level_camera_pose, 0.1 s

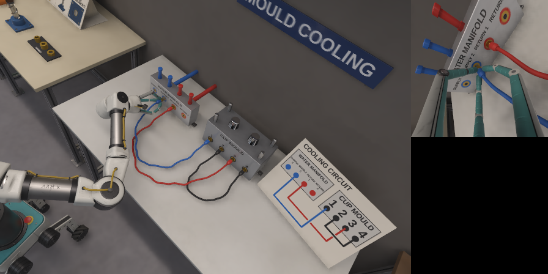R -61 974 877, 63 45 64, -31 89 -32, 14, tips 0 -12 199, 14 6 199, -12 5 199. Base. Camera 1030, 14 81 57, 98 -18 0
R485743469563545564469589468014t500500500i500500500m500500500 B500500500

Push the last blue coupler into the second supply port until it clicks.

R486743471563545564469590468000t500501500i491497497m509498497
